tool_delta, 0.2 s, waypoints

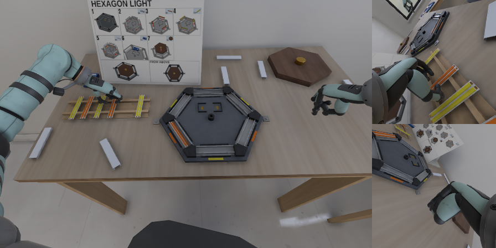R 342 371 302, -2 100 5, -51 -6 86, 0, tips 18 37 67, 15 40 104, 5 37 62. L -288 466 437, 0 100 0, -100 0 -1, 15, tips 14 -20 90, 14 -59 91, 5 -37 62. Base. Head 12 46. Camera 493, -2 81 59, 100 3 0

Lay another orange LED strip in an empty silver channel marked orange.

Rt501501500i499501501m500499500 L499500506500500500499t500500500i500500500m500500501 B500500500
